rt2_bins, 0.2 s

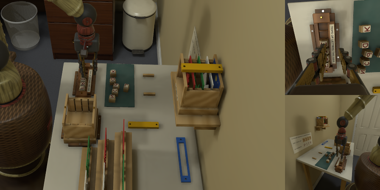R 350 140 886, 0 0 -100, 99 13 0, 31. Camera 628 -911 1979, -3 66 -75, 99 12 6

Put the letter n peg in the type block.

0 156 110 129 128 128 125 195
